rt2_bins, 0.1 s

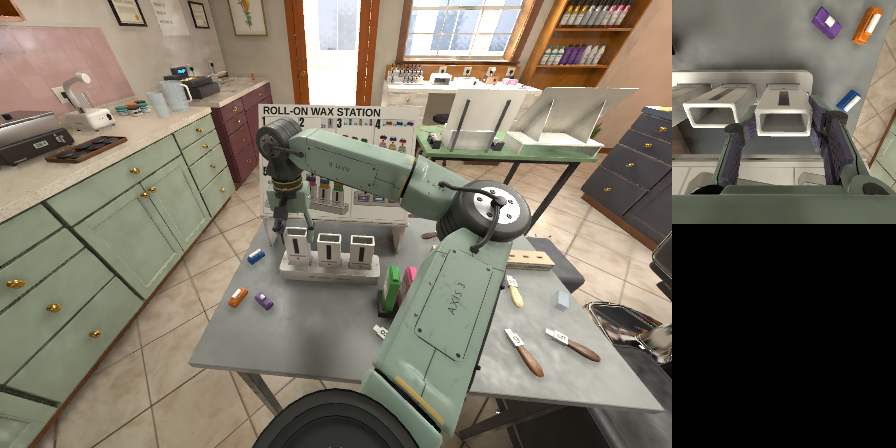R 665 101 139, 0 0 -100, 9 100 0, 59. Base. Camera 241 0 537, 76 0 -65, 0 -100 0

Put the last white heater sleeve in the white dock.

0 128 128 124 128 128 128 149 128 128 128
